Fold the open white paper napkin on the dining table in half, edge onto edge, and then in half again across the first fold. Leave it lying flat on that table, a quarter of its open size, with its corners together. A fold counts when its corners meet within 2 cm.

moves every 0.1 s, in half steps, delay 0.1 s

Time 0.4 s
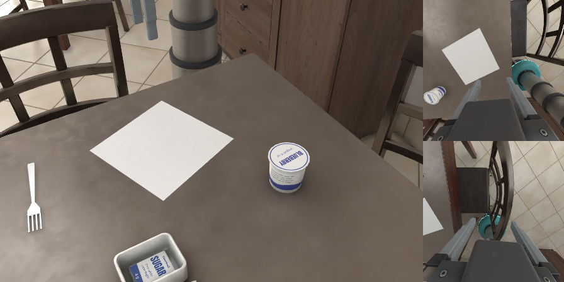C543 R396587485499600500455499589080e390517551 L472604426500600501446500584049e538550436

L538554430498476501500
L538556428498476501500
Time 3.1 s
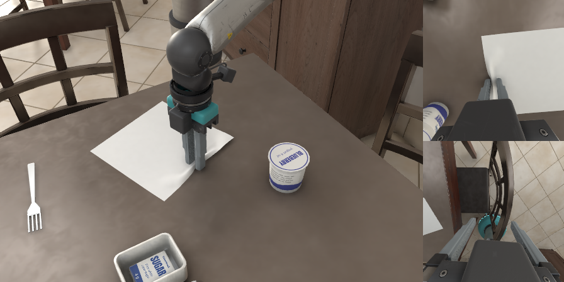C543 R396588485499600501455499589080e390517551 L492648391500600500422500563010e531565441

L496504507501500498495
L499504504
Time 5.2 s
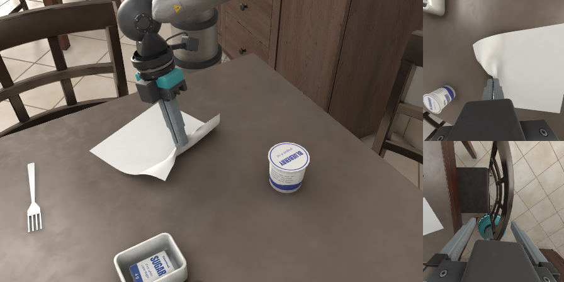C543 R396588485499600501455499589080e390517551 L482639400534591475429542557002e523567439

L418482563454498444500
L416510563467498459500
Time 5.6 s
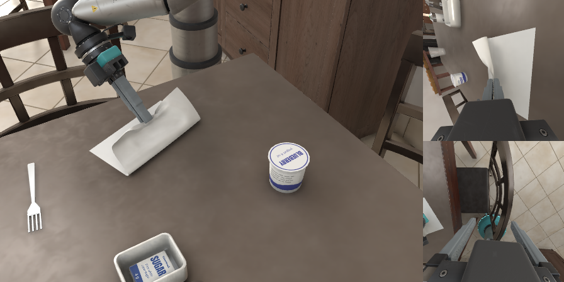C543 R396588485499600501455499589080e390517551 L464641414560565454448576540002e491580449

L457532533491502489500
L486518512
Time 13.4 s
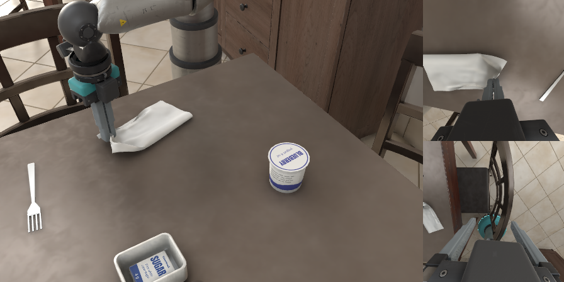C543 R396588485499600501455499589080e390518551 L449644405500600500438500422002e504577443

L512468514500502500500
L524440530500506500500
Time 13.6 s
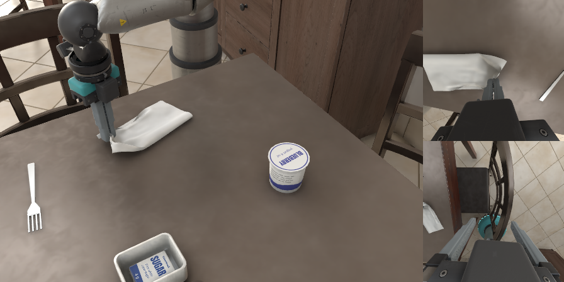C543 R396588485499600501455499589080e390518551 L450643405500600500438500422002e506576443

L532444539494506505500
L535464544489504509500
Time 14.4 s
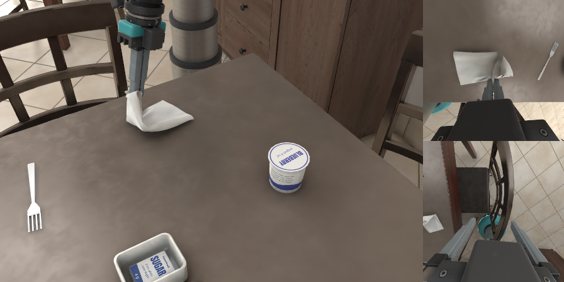C543 R396588485499600501455499589080e390518551 L464632423476594474438465430002e542575466

L524518530472500525500e557484601
L523522528472500525500
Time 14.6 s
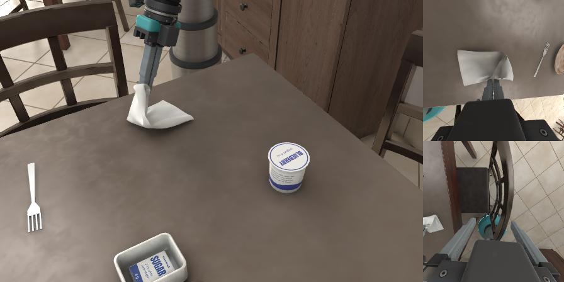C543 R396587485499600501455499589080e390517551 L467633427468587464442452434002e549574477

L520524523472500525500
L517526520472500525500
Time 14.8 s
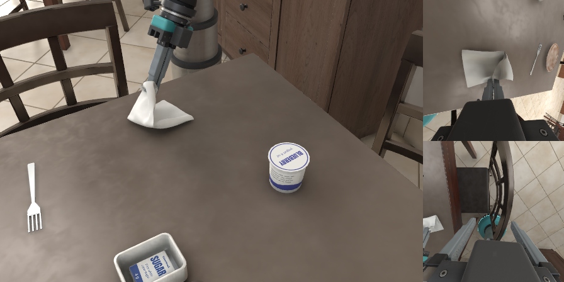C543 R396588485499600501455499589080e390517551 L469636429460580455448440440002e552573489

L514528515472500525500
L511530514472500523500
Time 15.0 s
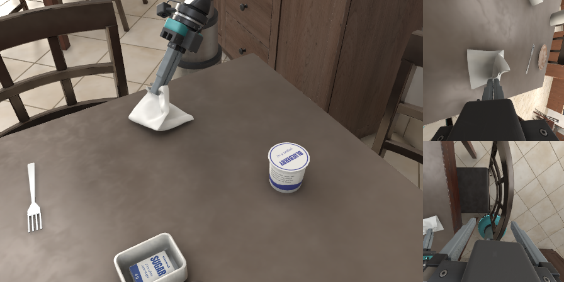C543 R396588485499600501455499589080e390517551 L471639431453571447453429447002e551573500

L505528510483500516500
L500524506
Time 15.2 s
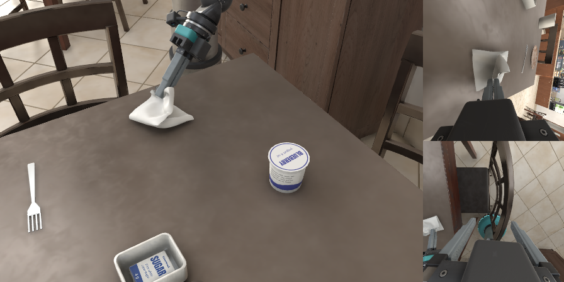C543 R396588485499600501455499589080e390517551 L472642433448562441459421454002e548574508

L500514500
hold
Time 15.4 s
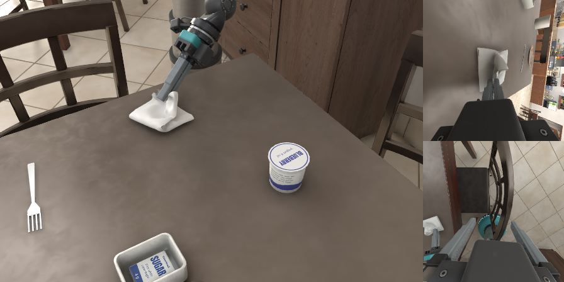C543 R396588485499600501455499589080e390517551 L472645434447560440460420454002e547575508

hold
hold
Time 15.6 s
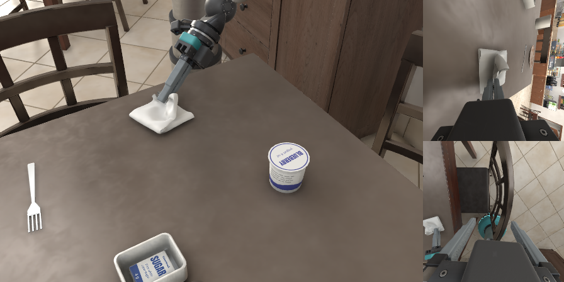C543 R396588485499600501455499589080e390517551 L472645433447560440460420454002e547575508

hold
L500496500500500500512
L502492501
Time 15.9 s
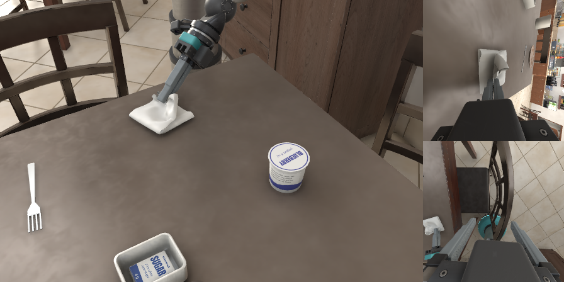C543 R396588485499600501455499589080e390517551 L472644433447560440460420454006e547574508

L507490506503500497500
L513488512509500492500
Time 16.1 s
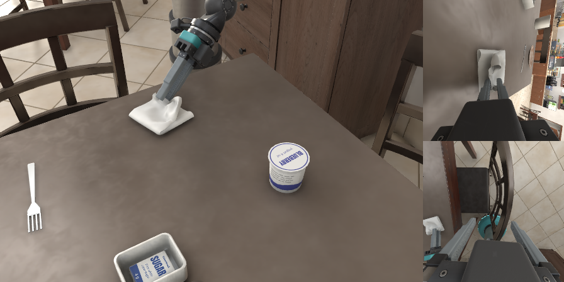C543 R396588485499600501455499589080e390517551 L473643434448561441460421454014e548573508

L519482520517500486500
L520476525522500482500e543468454
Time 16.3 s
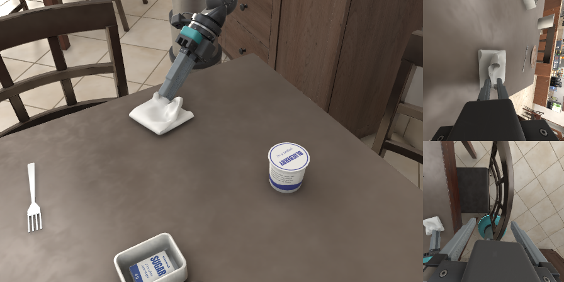C543 R396588485499600501455499589080e390517551 L475641436451567444456426449014e552571506

L511466518525500478500
L501460504526500476500
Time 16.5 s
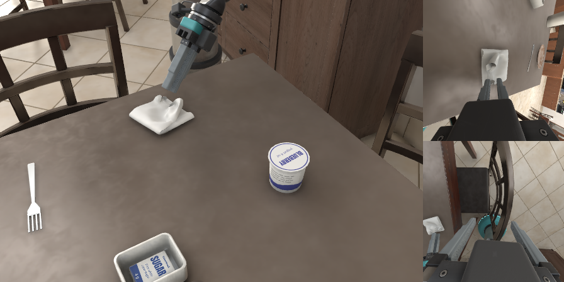C543 R396588485499600501455499589080e390518551 L476638438457576451450435443014e556567499

L488466492528500475500
L480478484528500475500
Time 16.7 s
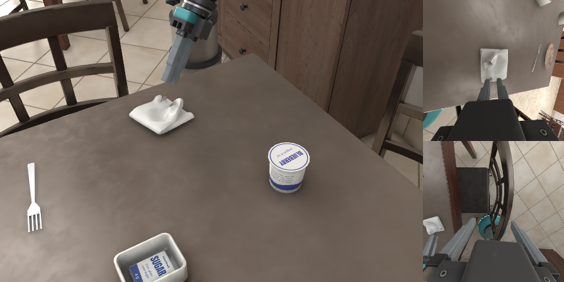C543 R396587485499600500455499589080e390518551 L475634437464584459445446437014e557568489

L474488475528502475500
L471496470526502476500
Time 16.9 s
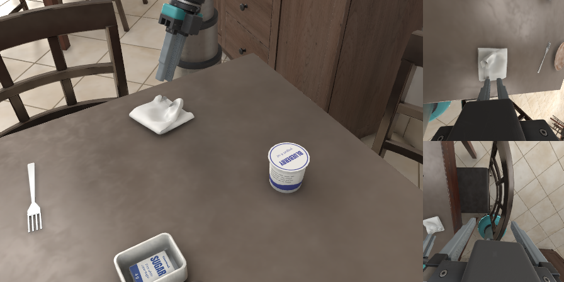C543 R396587485499600500455499589080e390518551 L473632435472591469440458432014e552571477

L468502467526500476500e431522396
L469508470528498475500e424516406
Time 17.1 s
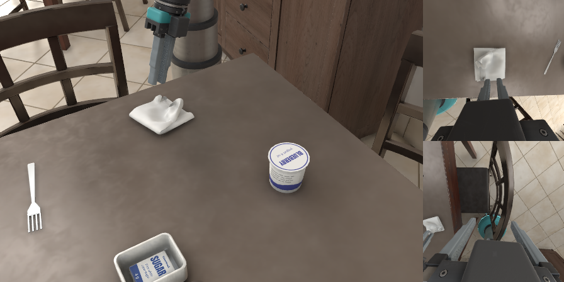C543 R396587485499600500455499589080e390518551 L469632431480595478437470428014e545573466

L473510473528500475500
L477508479526500476500
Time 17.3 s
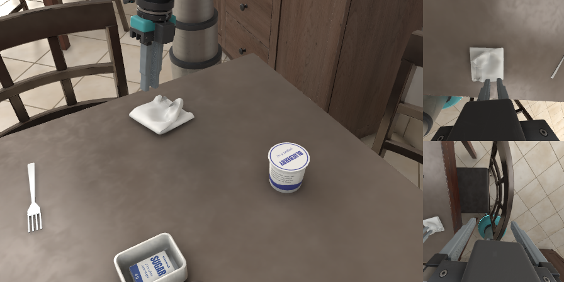C543 R396587485499600500455499589080e390517551 L466633428490599488435484426014e536575457

L488506486520500481500
L495504494514500488500
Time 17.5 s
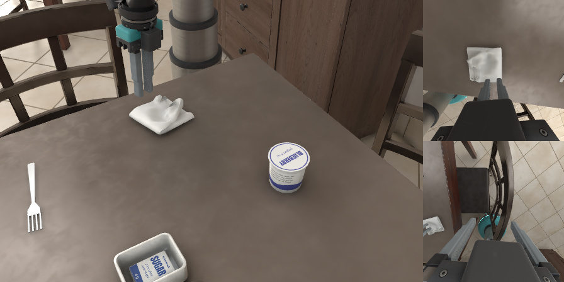C543 R396588485499600501455499589080e390517551 L464634427497600496434495425014e529575452

L500502500508500494500
L500502500
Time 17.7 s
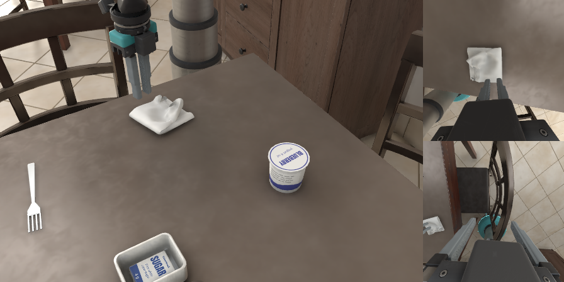C543 R396588485499600501455499589080e390517551 L464634427500600500434500425014e527575451

hold
hold
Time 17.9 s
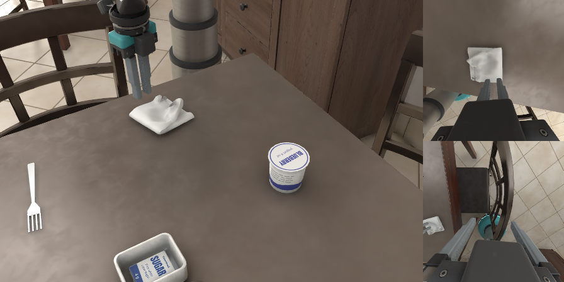C543 R396588485499600501455499589080e390517551 L464634426500600500434500425014e527575451

L506504500500486500500
L512510502502472501500
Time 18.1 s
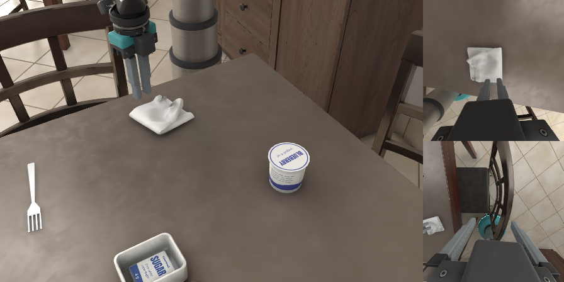C543 R396588485499600501455499589080e390517551 L465635426500600500437500422014e527576451

L514514502502466499500
L513512500501464498500
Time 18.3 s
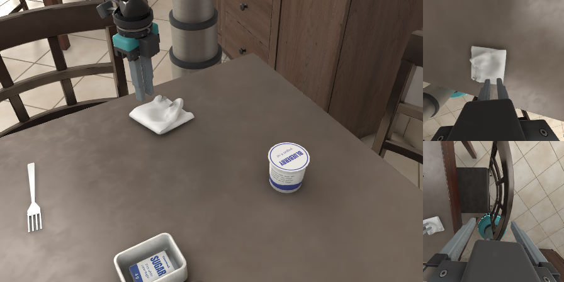C543 R396588485499600501455499589080e390517551 L466636427500600501448501415014e528577454

L513512500500466500500
L514512502500466500500
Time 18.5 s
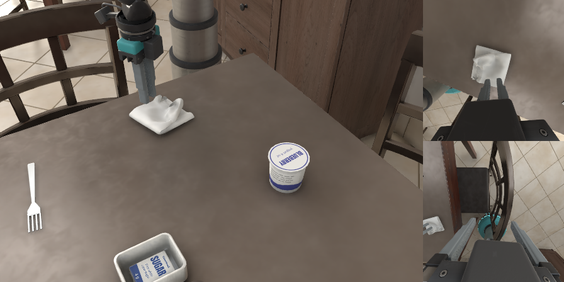C543 R396588485499600501455499589080e390517551 L467638427500600501460501409014e528579456

L514512502501466498500
L512516502502468499500e504508516
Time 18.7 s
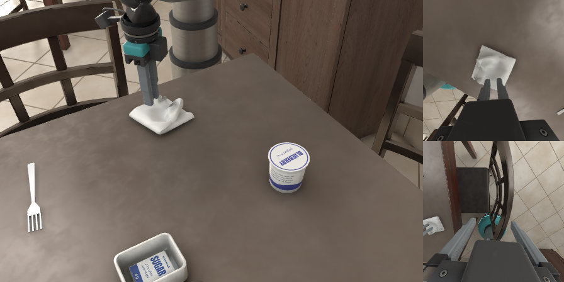C543 R396588485499600501455499589080e390517551 L469639427501600502472502404014e528580458

L508532500502480501500
L504544501500494500500
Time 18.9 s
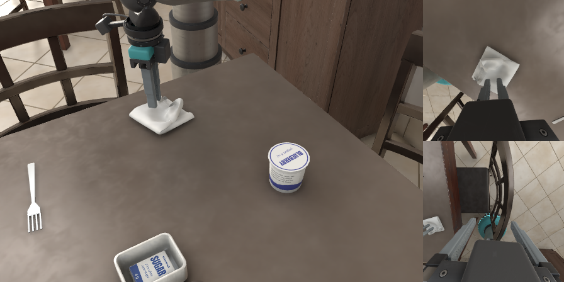C543 R396588485499600501455499589080e390517551 L470642427500600503481503402014e528581460

L500542500
L498528499500500500511
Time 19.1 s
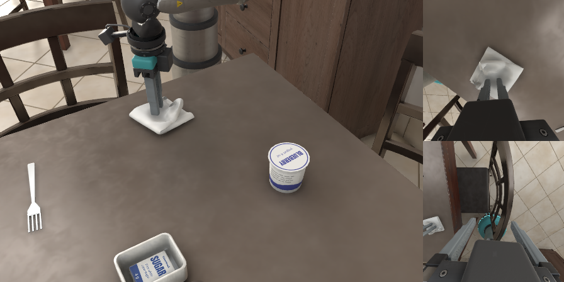C543 R396588485499600501455499589080e390517551 L470647427501600502481503402014e527582461

L499514502
L501504504500500500518
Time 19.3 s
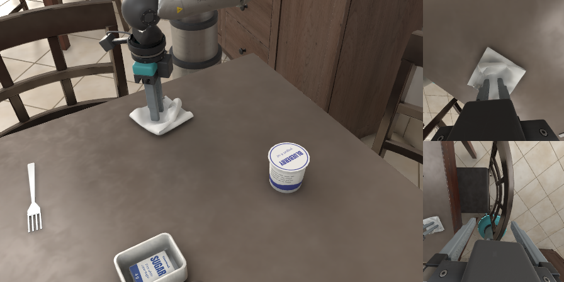C543 R396587485499600500455499589080e390517551 L470648427500600502481503402025e527582461

L502504507
L503504511500502500513
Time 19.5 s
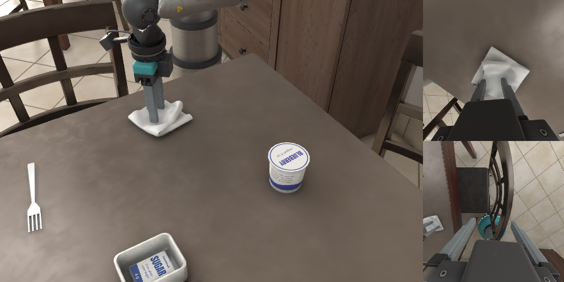C543 R396588485499600500455499589080e390517551 L470648428500600502481502402036e527582462

L504504514
L504504514500500500513
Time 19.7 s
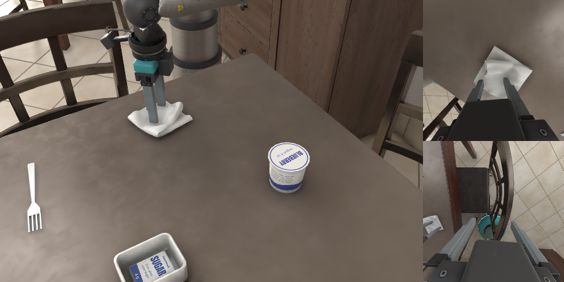C543 R396588485499600500455499589080e390517551 L470648429500600502480502402047e528582462

L504504514
L504504514501500498513
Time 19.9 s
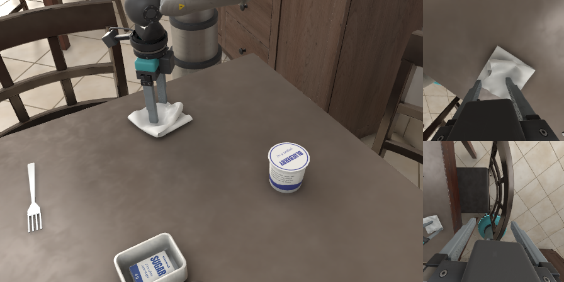C543 R396588485499600501455499589080e390517551 L471648430500600501481501402058e529582463

L504504516
L504504514502500501500
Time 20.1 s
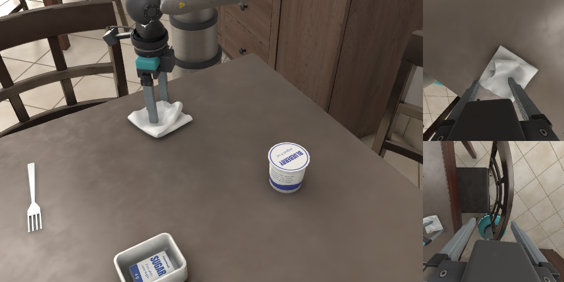C543 R396588485499600501455499589080e390517551 L471648432501600501481501402068e529583464

L505504512
L503500511
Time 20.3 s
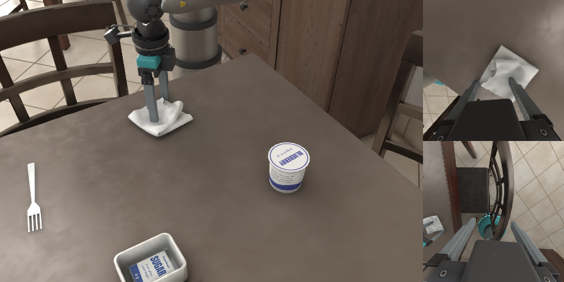C543 R396588485499600501455499589080e390517551 L471648433500600501481501402068e530583465

L502486509500500500500
L501470502498502499490
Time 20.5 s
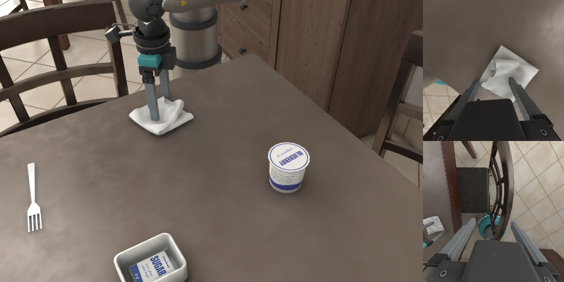C543 R396588485499600501455499589080e390517551 L471647434500600501481501402068e531582465

L503466497498514499500
L504470495498526499500
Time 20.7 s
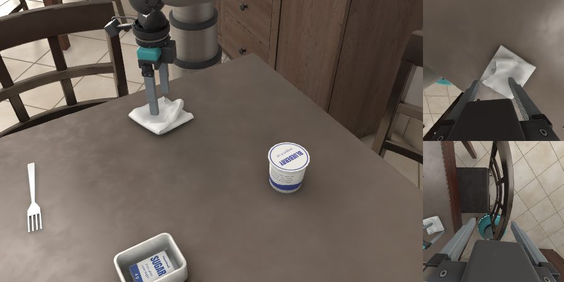C543 R396588485499600501455499589080e390517551 L472643433500600500476500403058e532581464

L507476490500530500500e515478471
L509482484500530500500e516476469
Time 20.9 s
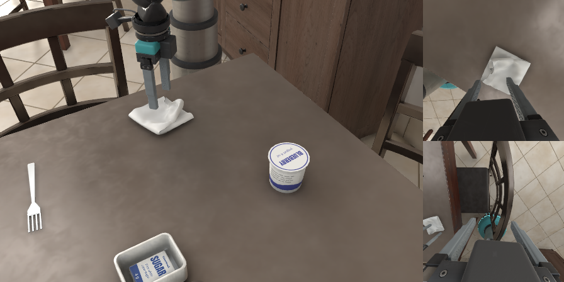C543 R396588485499600501455499589080e390518551 L472640432500600500465500406058e533579461

L513488477500530500500
L517492470500530500500
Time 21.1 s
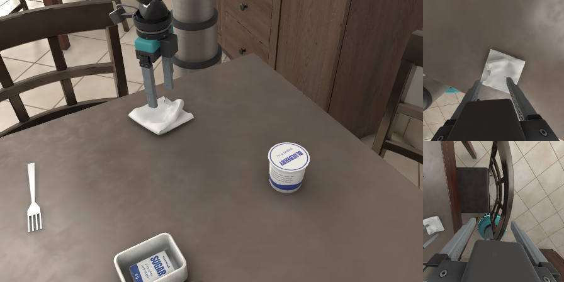C543 R396588485499600501455499589080e390518551 L474639430500600500455500411058e535577458

L519496464500530500500
L520498460500530500500
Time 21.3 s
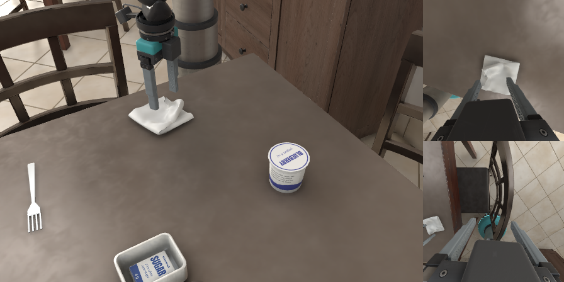C543 R396587485499600501455499589080e390518551 L476638426500600500445500417058e536574456

L521502465500524500500
L516504474500516500500
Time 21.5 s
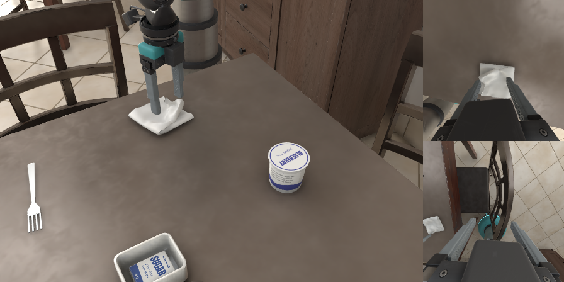C543 R396588485499600501455499589080e390518551 L478639422500600500437500422058e538571454

L508502486500508500500
hold
